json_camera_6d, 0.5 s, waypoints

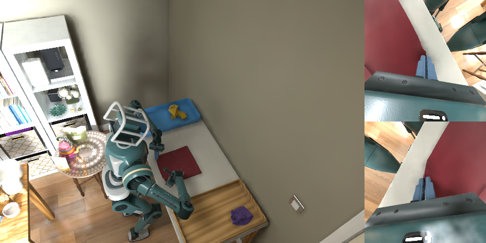R -106 445 1865, -36 40 84, 42 -73 53, 5. L -204 286 2005, -6 93 37, -95 -17 28, 3. Base. Camera 2451, 4 -68 -73
{"right": {"position": [-0.106, 0.445, 1.865], "rotation": [-0.831, -0.547, -0.096, 0.421, -0.734, 0.533], "gripper": 0.005}, "left": {"position": [-0.204, 0.286, 2.005], "rotation": [-0.322, 0.333, -0.886, -0.945, -0.169, 0.280], "gripper": 0.003}, "base": [0.000, 0.000, 0.000]}

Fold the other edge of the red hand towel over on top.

{"right": {"position": [-0.099, 0.432, 1.852], "rotation": [-0.807, -0.587, -0.058, 0.480, -0.711, 0.514], "gripper": 0.007}, "left": {"position": [-0.198, 0.272, 1.994], "rotation": [-0.259, 0.356, -0.898, -0.965, -0.125, 0.229], "gripper": 0.000}, "base": [0.000, 0.000, 0.000]}
